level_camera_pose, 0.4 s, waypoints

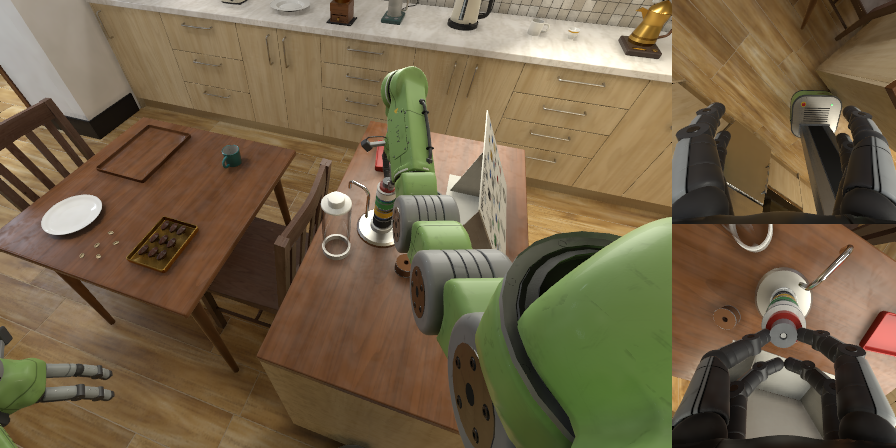R 158 597 652, 7 100 1, -11 0 99, 25, tips 18 -20 146, 18 20 146, -18 7 142, -18 -8 142. L -452 597 116, 0 100 0, 88 0 47, 126, tips 18 74 147, 18 -74 147, -18 -74 147, -18 74 147. Base. Head -28 50. Camera 799, 0 77 64, 100 0 0
R540649413507600501489500599025t500500500i500500500m500500500r500500500 L387649279500600500588500547126t500500500i500500500m500500500r500500500 B500500500 E500500

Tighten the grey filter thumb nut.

R539650410506600496552500585010t500509497i499486496 B501501500 E501500
